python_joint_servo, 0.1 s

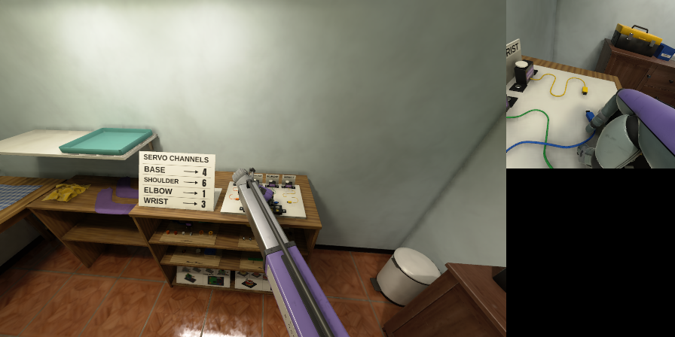R joints -35 91 287 -42 -103 136, 750 310 34, 36 -8 -93, -16 -99 2, 4, tips 14 31 121, 15 65 123, 6 36 87, -9 31 78, -18 32 70. Torso joints 555. Base. Camera 42 197 705, 81 23 -55, 27 -96 0
arm.servo_j([-0.604, 1.582, 0.287, -0.726, -1.796, 2.368])
arm.gripper.move(0.004)
arm.move_thumb(0.014, 0.031, 0.121)
arm.move_index(0.015, 0.065, 0.123)
arm.move_middle(0.006, 0.036, 0.087)
arm.move_ring(-0.009, 0.031, 0.078)
arm.move_little(-0.018, 0.032, 0.070)
torso.move(0.555)
base.move(0.000, 0.000, 0.000)

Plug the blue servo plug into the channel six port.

arm.gripper.move(0.005)
arm.move_thumb(0.015, 0.030, 0.122)
arm.move_ring(-0.009, 0.031, 0.077)
arm.move_little(-0.018, 0.032, 0.071)
